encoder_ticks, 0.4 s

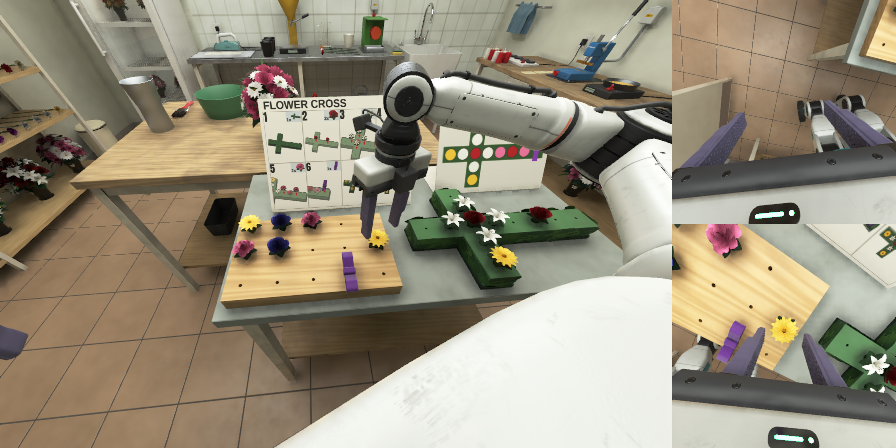R joints 89 60 -79 117 94 -100 54, 399 -267 71, -1 0 -100, 3 -100 0, 62. L joints 110 69 -82 119 -70 109 -126, 352 308 175, 0 0 -100, 0 -100 0, 128. Torso joints 353. Base. Head -26 46. Camera 142 -35 426, 62 -30 -73, -44 -90 0
3055,2736,1150,3374,3117,916,2667,62,3303,2833,1109,3400,1251,3291,611,128,353,0,0,2048,1753,2577

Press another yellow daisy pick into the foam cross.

3041,2740,1146,3377,3102,932,2663,62,3302,2833,1109,3399,1251,3290,611,128,353,0,0,2048,1754,2577
